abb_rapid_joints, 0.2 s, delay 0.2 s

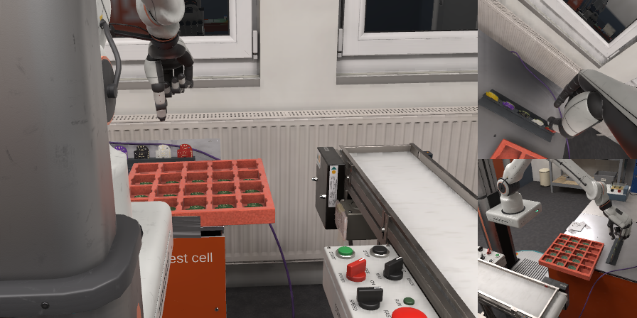R joints 6 39 84 5 24 -22, 811 -41 879, 0 0 -100, 100 1 0, 14, tips 21 42 176, 22 91 178, 9 62 106, -14 57 94, -30 56 85. Torso joints 490. Base. Camera -534 -179 1190, 95 -3 -31, -4 -100 -2
MoveAbsJ [6.0,39.0,83.8,5.5,23.9,-21.9], vmax, fine, tool0;
g_MoveTo 13.7;
Set_thumb [21.3,41.6,176.3];
Set_index [21.7,91.3,178.2];
Set_middle [9.1,62.0,106.0];
Set_ring [-14.3,57.1,94.1];
Set_little [-30.0,55.8,84.9];
Set_torso [490.4];
Set_base [0.0,0.0,0.0];

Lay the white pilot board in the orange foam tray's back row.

MoveAbsJ [6.0,39.2,83.7,5.6,23.8,-21.9], vmax, fine, tool0;
Set_thumb [21.3,41.4,176.4];
Set_index [20.8,91.1,178.3];
Set_middle [9.0,61.8,106.0];
Set_ring [-14.4,57.7,93.6];
Set_little [-29.5,55.9,84.9];
Set_torso [450.7];
Set_base [-0.2,0.0,0.0];
